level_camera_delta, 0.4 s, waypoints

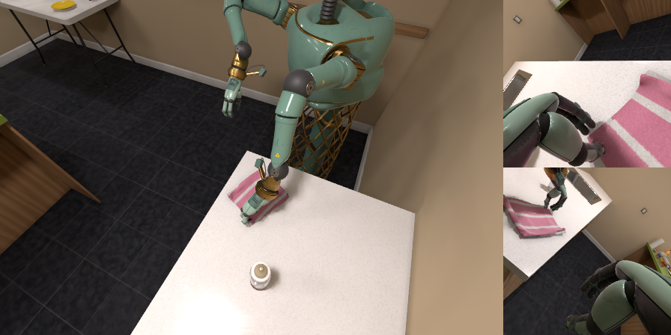R -66 581 661, 0 100 0, -51 0 -86, 36, tips 13 15 104, 18 64 105, 3 64 105. L 1 687 299, 7 100 6, 73 -9 67, 21, tips 13 -23 104, 18 -57 105, 3 -57 105. Camera 714, 0 82 57, 100 0 0

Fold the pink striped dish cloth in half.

R500500500500500500501t499499500i500500500m500500500 L502500502500500500501t500500500i500500500m500501500
